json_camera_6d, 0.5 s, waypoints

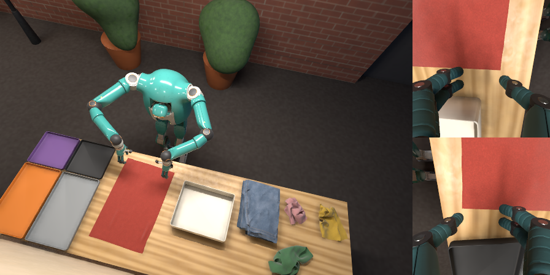R -597 148 1663, -4 56 83, -16 81 -56, 55, tips 0 -37 145, 12 35 146, -12 35 146. L -277 247 1629, -10 55 83, 32 -77 55, 55, tips 0 37 145, 12 -35 146, -12 -36 147. Base. Camera 2483, 5 -48 -87
{"right": {"position": [-0.597, 0.148, 1.663], "rotation": [0.986, 0.156, -0.054, -0.159, 0.814, -0.559], "gripper": 0.055, "thumb": [0.000, -0.037, 0.145], "index": [0.012, 0.035, 0.146], "middle": [-0.012, 0.035, 0.146]}, "left": {"position": [-0.277, 0.247, 1.629], "rotation": [-0.942, -0.320, 0.096, 0.319, -0.775, 0.546], "gripper": 0.055, "thumb": [0.000, 0.037, 0.145], "index": [0.012, -0.035, 0.146], "middle": [-0.012, -0.036, 0.147]}, "base": [0.000, 0.000, 0.000]}

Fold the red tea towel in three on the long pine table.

{"right": {"position": [-0.597, 0.163, 1.736], "rotation": [0.905, -0.347, 0.245, 0.422, 0.803, -0.420], "gripper": 0.055, "thumb": [0.000, -0.036, 0.145], "index": [0.012, 0.035, 0.146], "middle": [-0.012, 0.036, 0.146]}, "left": {"position": [-0.277, 0.266, 1.697], "rotation": [-0.623, -0.700, 0.349, 0.780, -0.526, 0.338], "gripper": 0.056, "thumb": [0.000, 0.037, 0.145], "index": [0.012, -0.035, 0.147], "middle": [-0.012, -0.036, 0.147]}, "base": [0.000, 0.000, 0.000]}
